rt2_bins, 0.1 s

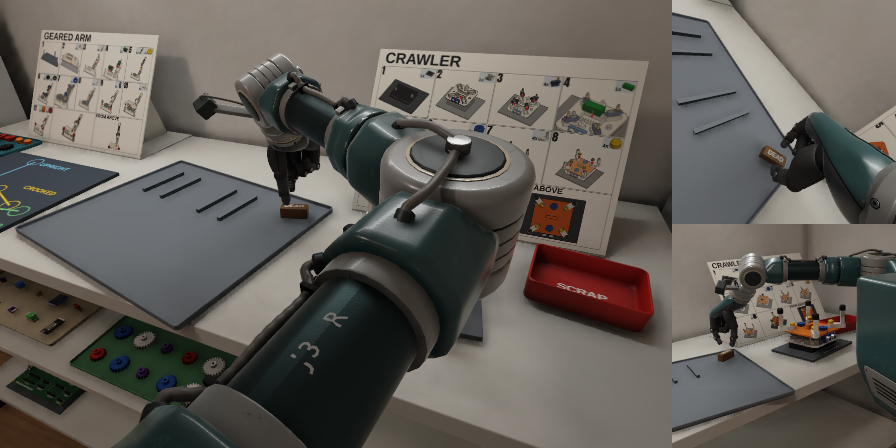R 567 259 61, 0 0 -100, 80 60 0, 17, tips 15 24 124, 15 70 125, 6 43 74, -10 40 66, -21 39 59. Camera 171 -230 377, 62 59 -53, 68 -73 -1

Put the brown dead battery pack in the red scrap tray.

0 131 128 128 128 128 131 209 128 128 128 128 128 128 128 128 128 128 128 128 128 128 128
